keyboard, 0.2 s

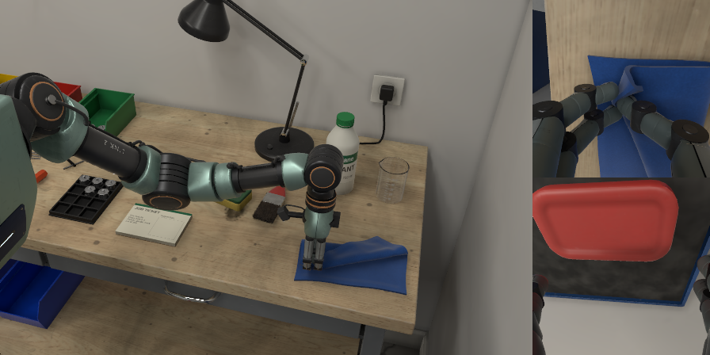R 56 674 142, 29 93 -23, 29 15 95, 126, tips 0 -75 146, 12 74 147, -12 74 147. L 111 845 817, -3 100 -7, 19 7 98, 0, tips 0 5 145, 12 -10 145, -12 -6 148. Camera 877, 1 61 80, 100 -1 0

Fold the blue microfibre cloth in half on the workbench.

L> a1 r8 w4 q1
